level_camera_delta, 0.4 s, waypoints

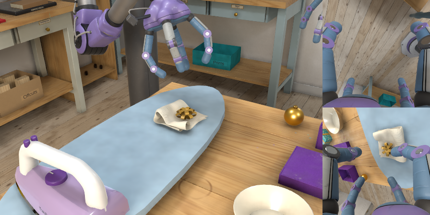R 44 350 868, 29 88 -38, 15 35 93, 99, tips 0 -59 179, 59 0 179, 0 60 179, -60 0 179. L 562 357 1144, 0 100 0, -76 0 -65, 195, tips 0 110 179, 110 0 179, 0 -110 179, -110 0 179. Camera 551, -2 48 88, 100 4 0

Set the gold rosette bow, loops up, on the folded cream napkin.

R493486511497499498501t500500500i500500500m500500500r501500500 L500500500500500500500
